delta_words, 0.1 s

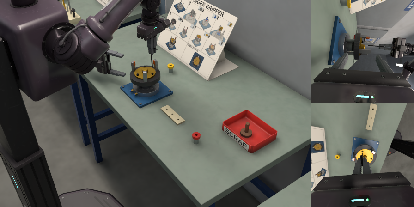R -45 744 1261, 0 100 0, -66 0 -75, 4. L -184 856 1336, 89 0 -46, 0 -100 0, 86. Base. Camera 963, -3 63 78, 100 4 0

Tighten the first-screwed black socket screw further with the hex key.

R right 1 away 2 ccw 28 close 4 L right 0
